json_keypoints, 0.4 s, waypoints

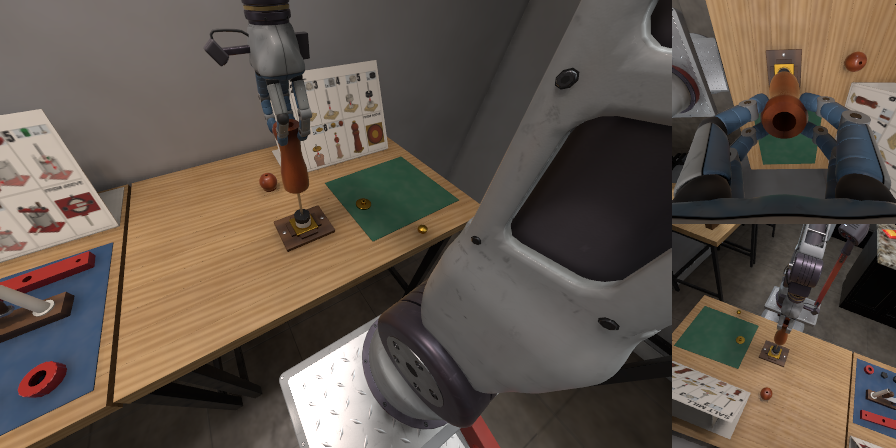R 695 40 285, -1 0 -100, 100 0 -1, 32, tips 19 -24 146, 18 25 146, -18 25 146, -18 -24 146. Camera 299 153 483, 57 -31 -76, -48 -88 0
{"arm": {"points": [695.7, 40.1, 404.5, 669.0, 40.4, 284.7, 721.2, 40.3, 284.4], "thumb": [18.7, -23.6, 146.1], "index": [18.4, 24.7, 145.8], "middle": [-18.4, 24.8, 146.0], "ring": [-18.4, -24.1, 146.0]}}

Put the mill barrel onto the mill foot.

{"arm": {"points": [695.1, 40.4, 393.4, 675.6, 40.7, 273.5, 713.3, 40.6, 273.3], "thumb": [18.8, -13.0, 142.3], "index": [19.4, 9.7, 141.7], "middle": [-17.4, 8.9, 141.1], "ring": [-17.4, -10.1, 142.0]}}
